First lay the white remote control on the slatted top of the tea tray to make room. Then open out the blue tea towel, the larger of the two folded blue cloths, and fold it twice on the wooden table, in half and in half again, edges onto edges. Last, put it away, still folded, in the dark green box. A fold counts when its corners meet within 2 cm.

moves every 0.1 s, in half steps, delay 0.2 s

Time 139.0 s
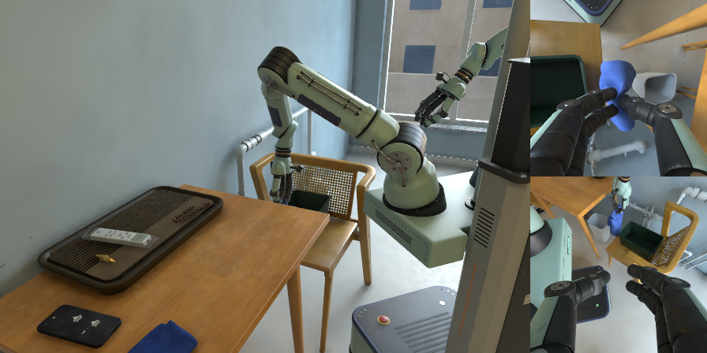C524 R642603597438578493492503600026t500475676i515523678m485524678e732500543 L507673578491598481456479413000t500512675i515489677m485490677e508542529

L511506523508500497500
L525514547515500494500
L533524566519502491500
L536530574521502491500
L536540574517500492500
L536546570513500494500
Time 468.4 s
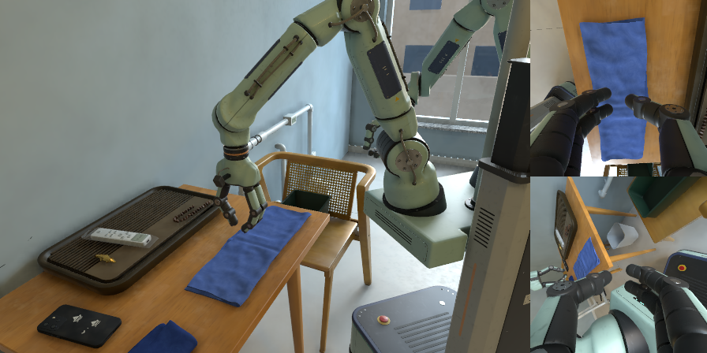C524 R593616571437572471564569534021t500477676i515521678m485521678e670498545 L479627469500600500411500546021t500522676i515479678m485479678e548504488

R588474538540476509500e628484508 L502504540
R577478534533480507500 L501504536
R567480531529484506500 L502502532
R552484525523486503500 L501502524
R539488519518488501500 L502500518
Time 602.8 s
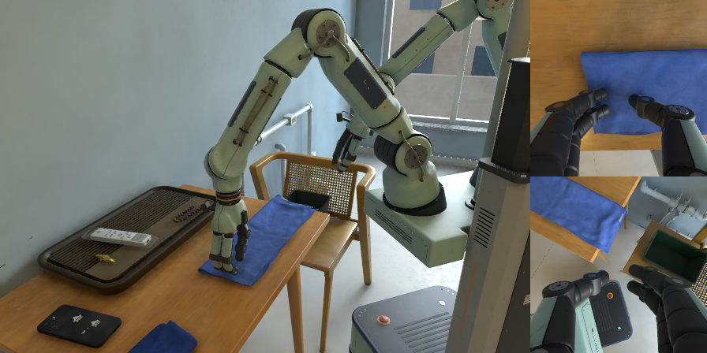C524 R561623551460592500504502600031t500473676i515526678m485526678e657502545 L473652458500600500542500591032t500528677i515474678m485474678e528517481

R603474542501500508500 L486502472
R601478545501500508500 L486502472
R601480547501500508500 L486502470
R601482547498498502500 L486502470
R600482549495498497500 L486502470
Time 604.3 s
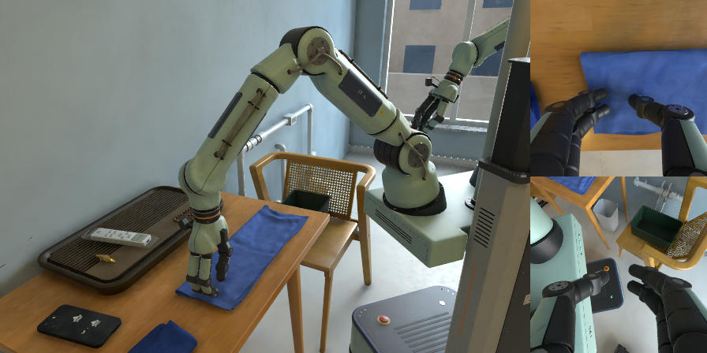C524 R638605585450585486495513599031t500473676i515526678m485526678e733501547 L463652438500600500542500591031t500527677i515474678m485474678e521526473

hold
hold
hold
L500474498t500502500i500497500m500496500
L501450504
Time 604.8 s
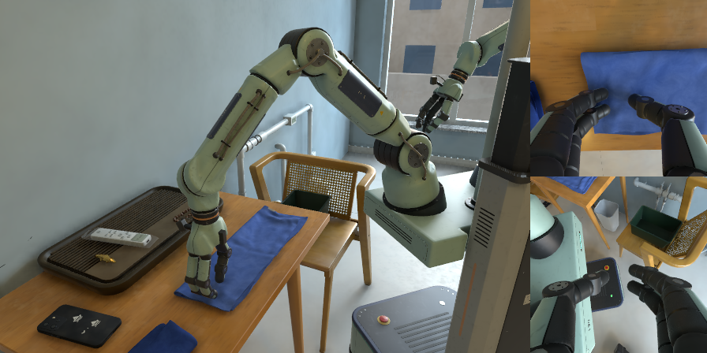C524 R640605586450585486494513599031t500473676i515526678m485526678e733501546 L463652438500600500542500591031t500527677i515474678m485474678e521526473

L507448537500502500500m500498500
L515466577500504500500i500500499m500501500
L516482603500506500500i500501500
L517490609500508500500i500501500
L519492610500508500500
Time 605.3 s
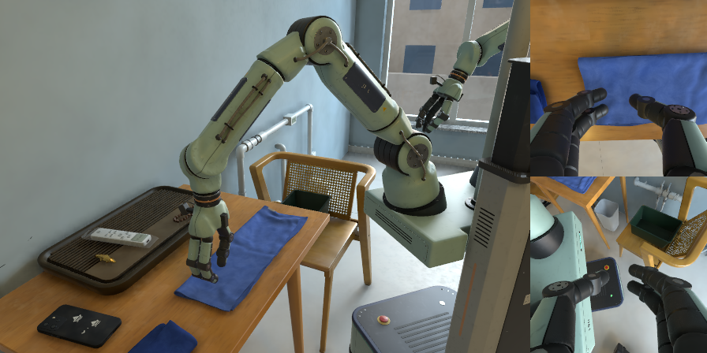C524 R640605586450585486494513599031t500473676i515526678m485526678e733501546 L464643445500600500544500590035t500529677i515472678m485471678e526519478

L522494612500508498500
L520494612502508498500
L520494612502506500500
L519494610502506500500
L520494612500508500500
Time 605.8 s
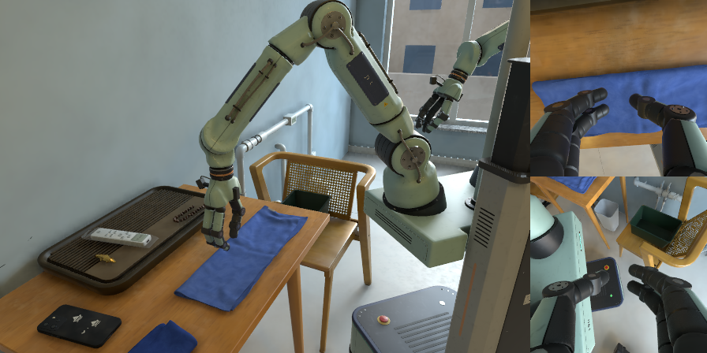C524 R640605586450585486494513599031t500473676i515526678m485526678e733501546 L469641474500600499550501587035t500529677i515472678m485472678e534511487

L519496610500508500500
L521496606500506500500
L523504590502504498500
L525512575
L525520563e493506505
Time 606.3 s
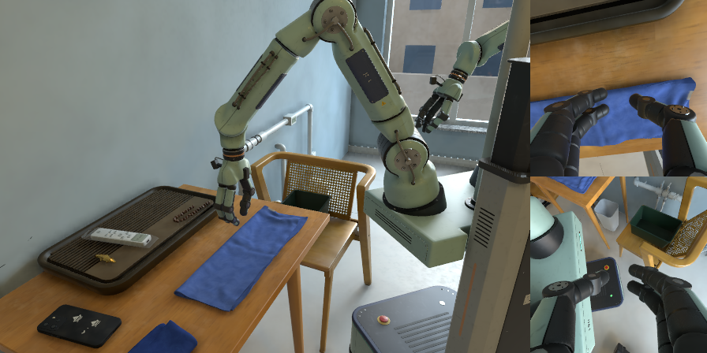C524 R640605586450585486494513599031t500473676i515526678m485526678e733501546 L474640502499600499555501584035t500529677i515473678m485473678e538508492

L527522561
L528524555
L529524550
L528524530
L530522510
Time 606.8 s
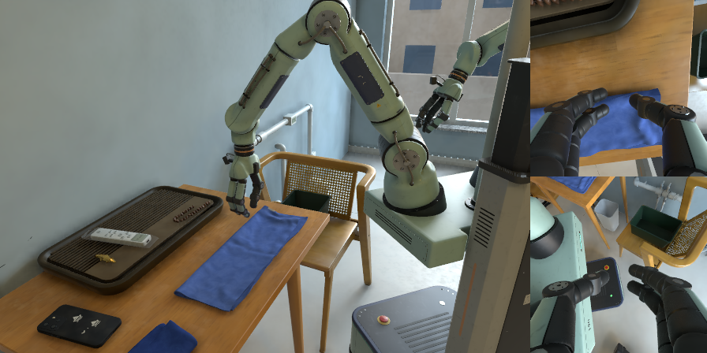C524 R640605586450585486494513599031t500473676i515526678m485526678e733501546 L482645521500600500556500583035t500529677i515473678m485473678e535510496

L530522496
L529520490
L531514488
L533510487
L535506487
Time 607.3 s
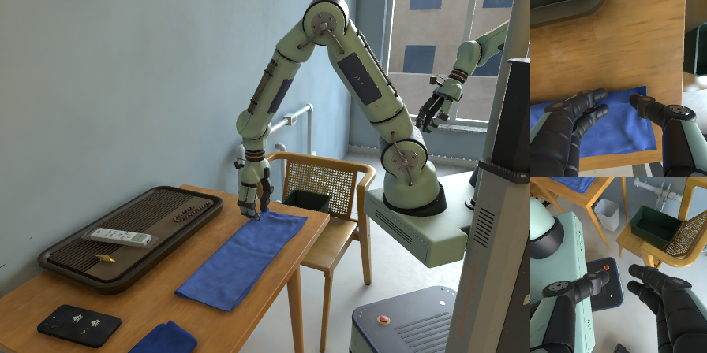C524 R640605586450585486494513599031t500473676i515526678m485526678e733501546 L490651522500600500556500583034t500529677i515473678m485473678e535509496

L534502485
L534500485
L536502485
L537502487m500500499
L535502487
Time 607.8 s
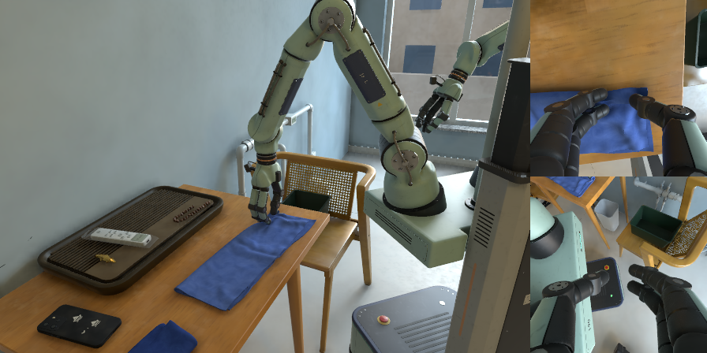C524 R640605586450585486494513599031t500473676i515526678m485526678e733501546 L498652518500600500556500583034t500529676i515473678m485473678e540507495

L535502487
L534500485
L536500485
L534502485m500499501
L535502487
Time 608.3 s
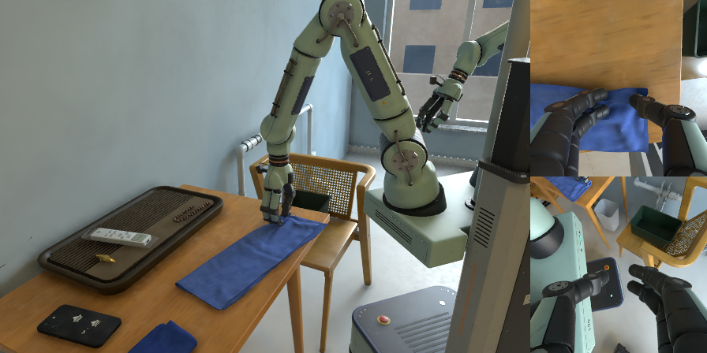C524 R640605586450585486494513599031t500473676i515526678m485526678e733501546 L506652515500600500556500583034t500529676i515473678m485473677e544505493

L535500487t500501501
L533492487
L523480489
L507466495m500501500
L489454506500498500500
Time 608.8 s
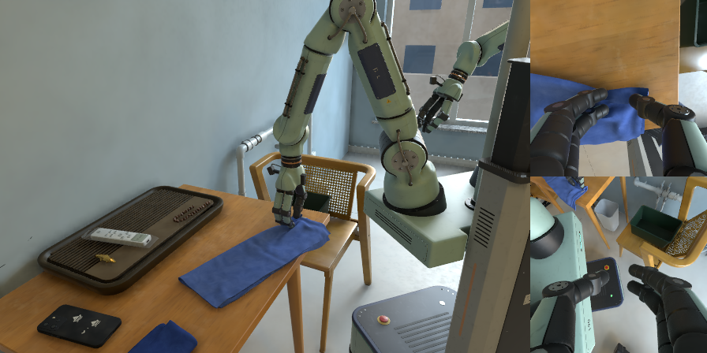C524 R640605586450585486494513599031t500473676i515526678m485526678e733501546 L515651512500600500556500583035t500529677i515473678m485472678e550502492

L467450521500490500500
L450452533500484500500t500499499
L448460535500484500500
L460468530500488500500
L476482517500494500500
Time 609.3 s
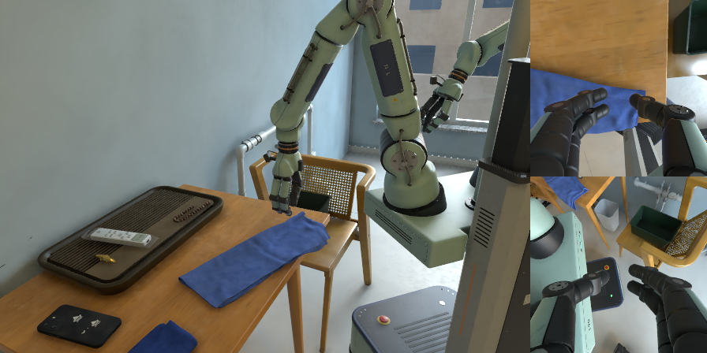C524 R640605586450585486494513599031t500473676i515526678m485526678e733501546 L511640515499600500550500586035t500529677i515473678m485473678e558499490

hold
hold
L500500500500500500500
hold
hold
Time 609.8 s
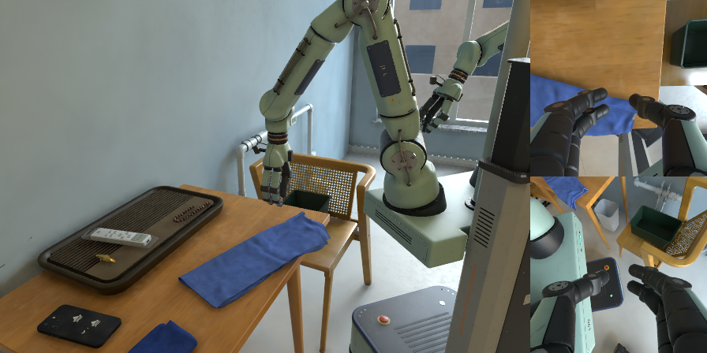C524 R640605586450585486494513599031t500473676i515526678m485526678e733501546 L505636519500600500546500589034t500529676i515473678m485473678e557500491

R487502492505490505500t500496500i500504500m500503500
R470504484510478511500t500493500i500507500m500507500
R452506476514466514500t500490500i500510500m500510500
R442508472517458518500t500491500i500509500m500510500
R437508468519454522500m500506500
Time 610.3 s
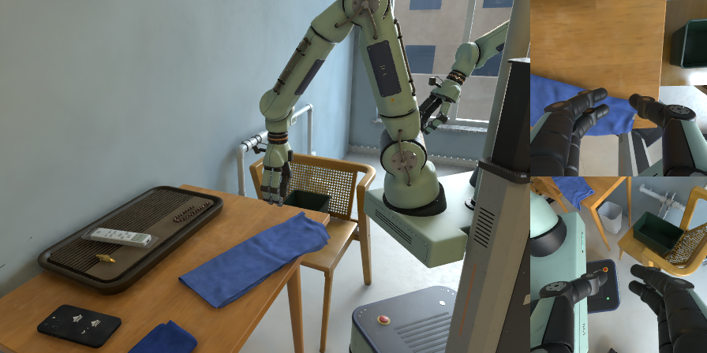C524 R636606584448584484484508598040t500468676i515530678m485530678e732501547 L505636519500600500546500589034t500529676i515473678m485473678e557500491

R437508468519454522500
R435506467519454522500
R433506467519454524500
R433508467519452524500
R435508469519452524500
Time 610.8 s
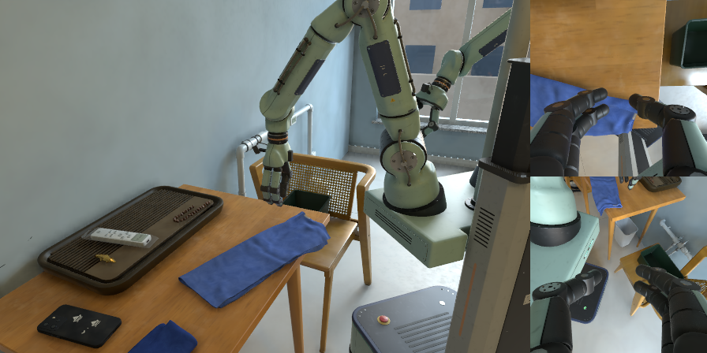C524 R619607576442578475446487583055t500461676i515538678m485538678e720498555 L505636519500600500546500589034t500529676i515473678m485473678e557500491

R435506469519454524500
R435506469519454524500
R435508467519452522500
R435512465519452522500
R434516459519454522500e428512532
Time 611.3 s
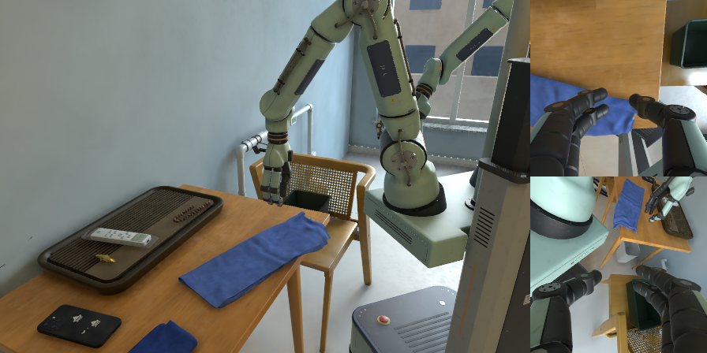C524 R602609567441572463422462550055t500460676i515538678m485538678e703498564 L505636519499600500546500589034t500529676i515473678m485473678e557500491

R433520453519456524500e423514531
R429528441519456522500e418520532
R426536433519456522500
R427542427517458520500
R429544427517458520500
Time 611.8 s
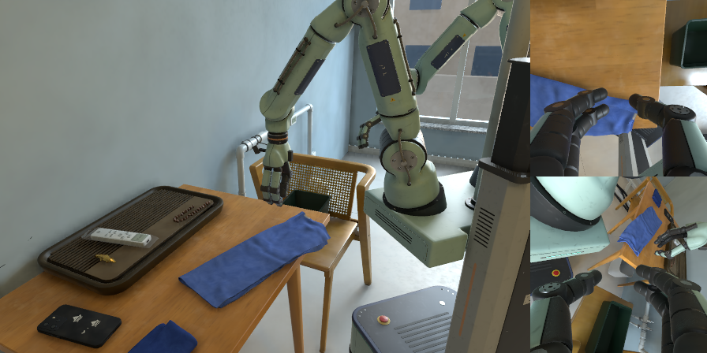C524 R584615554446569452419442507055t500460676i515538678m485538678e683502573 L505636519499600500546500589034t500529676i515473678m485473678e556499491

R429544425519458520500
R429544425519458520500
R431544423517458520500e407546503
R431544425517460520500e408548495
R436546430517462520500e414548490
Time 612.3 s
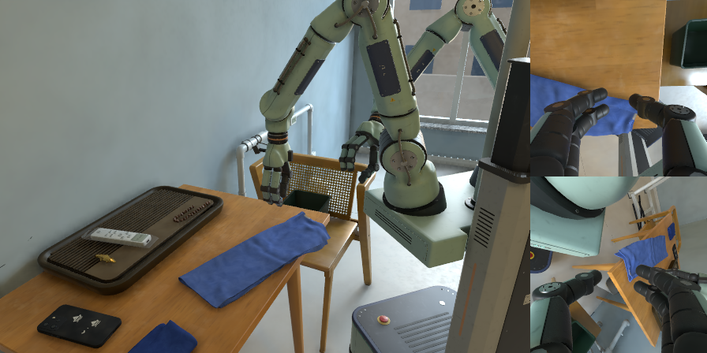C524 R566627535455569443435432468055t500460676i515538678m485538678e659512579 L505636519499600500546500589034t500529676i515473678m485473678e557499491

R443546439515466518500e421546487
R457544451510478513500e438542488
R467538462e453536494
R473536467e461532497
R476538471e464534499
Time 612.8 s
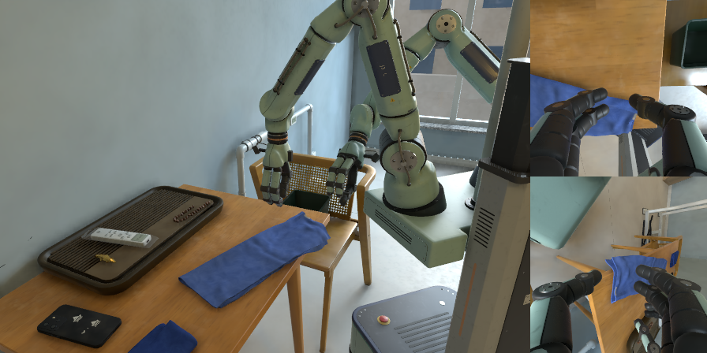C524 R551639518463570440457429444055t500460676i515538678m485538678e636525576 L505636519500600500546500589034t500529676i515473678m485473678e557500491

R478540471500500500500e464536501
R478538471
R480540470
R480540472
R482538474
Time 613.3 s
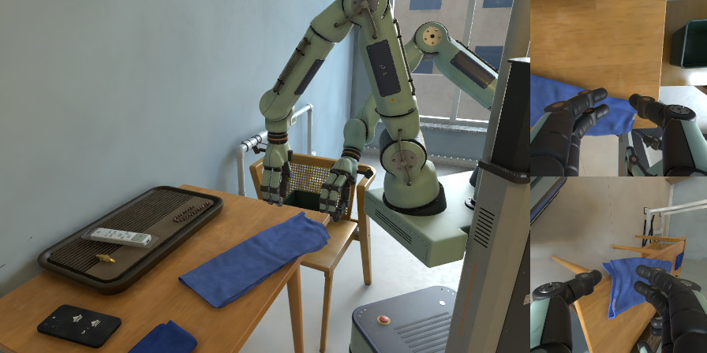C524 R545650511463571440457429444055t500460676i515538678m485538678e626534575 L505636519500600500546500589034t500529676i515473678m485473678e556499491

R483532478
R490520487
hold
R500500500
hold
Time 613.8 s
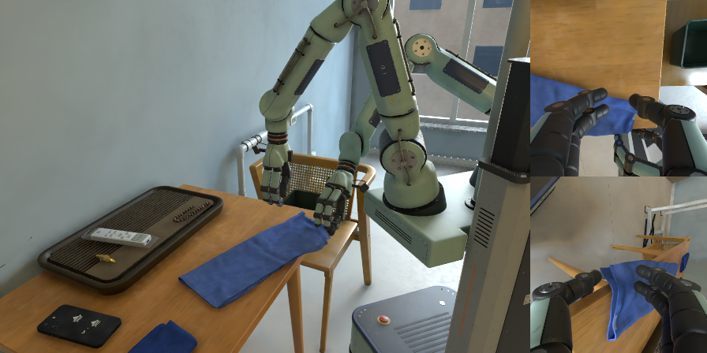C524 R542656506463571440457429444055t500460676i515538678m485538678e621541575 L505636519500600500546500589034t500529676i515473678m485473678e556499491

hold
R501504496t500497500i500504500m500504500
R501508492t500493500i500507500m500507500
R500510488t500490500i500510500m500510500
R498510486
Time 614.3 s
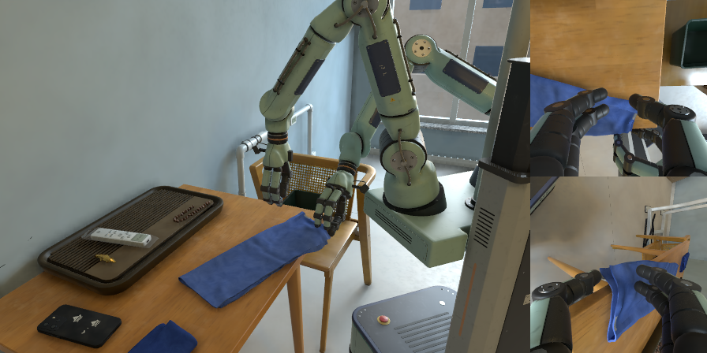C524 R542657505462571440457429444061t500458676i515541678m485541678e620542575 L505636519500600500546500589034t500529676i515473678m485473678e556499491

R496508482t500496500
R493504479
R491502477
R489500477
R489500477
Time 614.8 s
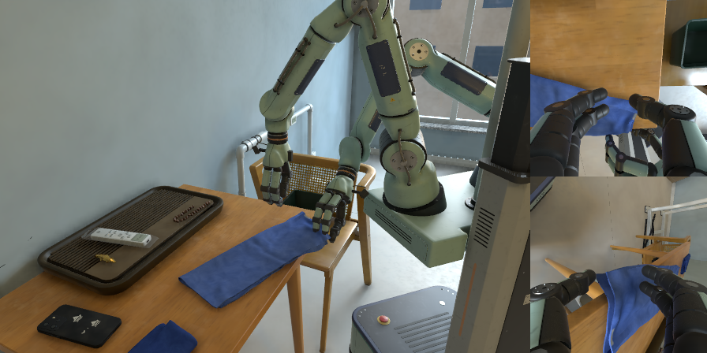C524 R540659500462571440457429444075t500451676i515548678m485548678e618544574 L505636519500600500546500589034t500529676i515473678m485473678e556499491

R489500477
R489500477
R489500479
R494500487
hold
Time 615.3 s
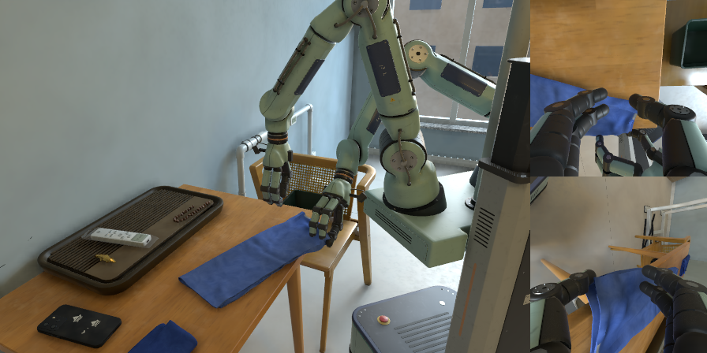C524 R537659495463571440457429444075t500451676i515548678m485548678e615545569 L505636519500600500546500589034t500529676i515473678m485473678e556499491

R498498500
hold
hold
hold
R498494498
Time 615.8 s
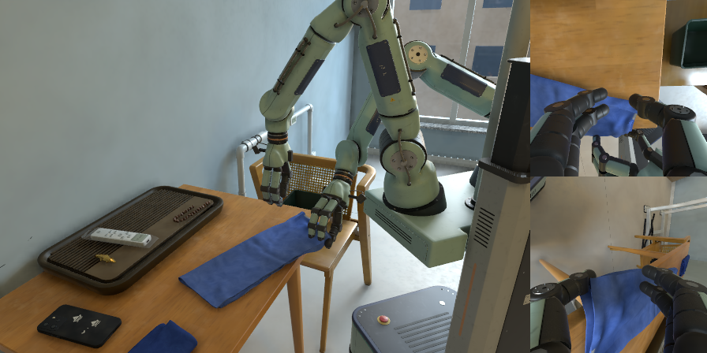C524 R537659494462571440457429444075t500451676i515548678m485548678e615545568 L505636519500600500546500589034t500529676i515473678m485473678e556499491

R494490497
R494486497
R496484499e505482481
R500480498
R500480500
R500480502
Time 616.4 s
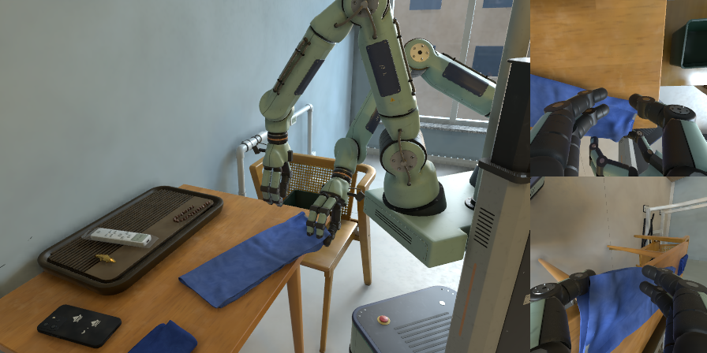C524 R536656493462570440457429444075t500451676i515548678m485548678e616542564 L505636519500600500546500589034t500529676i515473678m485473678e557500491

R502480500
R502480500
R500482500
R500488500
hold
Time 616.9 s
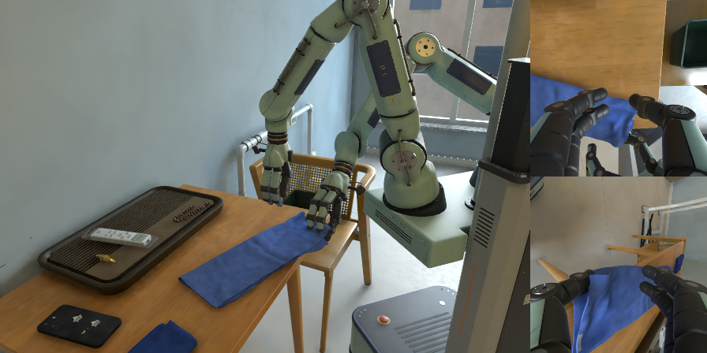C524 R536651493462570440457429444075t500451676i515548678m485548678e617538563 L505636519500600500546500589034t500529676i515473678m485473678e557500491

hold
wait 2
R503502504t500504500i500496500m500496500
R503502506t500505500i500495500m500495500
R503502506t500505500i500495500m500495500
R503502506t500505500i500495500m500495500
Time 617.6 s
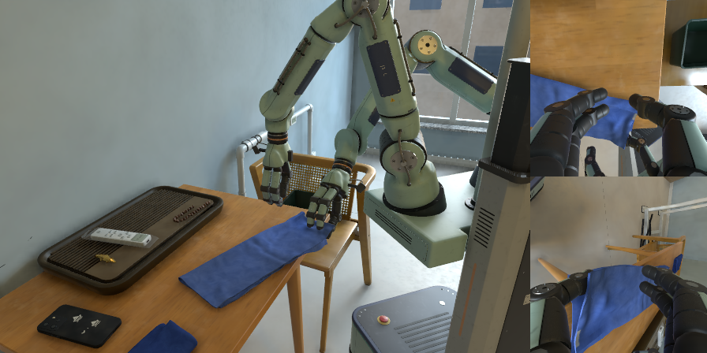C524 R536650494462571440457429444074t500451676i515548678m485548678e618537562 L505636519500600500546500589034t500529676i515473678m485473678e557500491

R505502505t500505500i500495500m500495500
R505502505t500505500i500495500m500494500
R505502503t500505500i500495500m500494500
R505502503t500505500i500495500m500494500
R505502505t500505500i500494500m500494500
